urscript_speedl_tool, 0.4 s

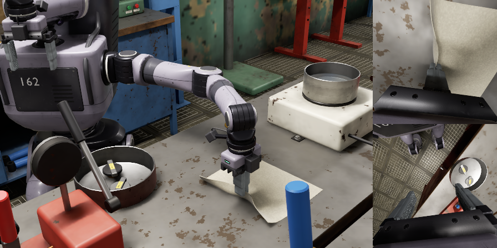R -412 387 1081, 0 100 0, 100 0 -7, 94. L 113 681 911, 3 100 1, 76 -3 65, 2. Camera 713, -2 47 88, 100 4 0

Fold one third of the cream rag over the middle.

speedl(in_tool([0.000, 0.000, 0.000, 0.00, 0.00, 0.00]), a=5) # right
rq_move(0) # right
speedl(in_tool([-0.002, 0.034, -0.049, 0.33, 0.01, -0.03]), a=5) # left
rq_move(255) # left
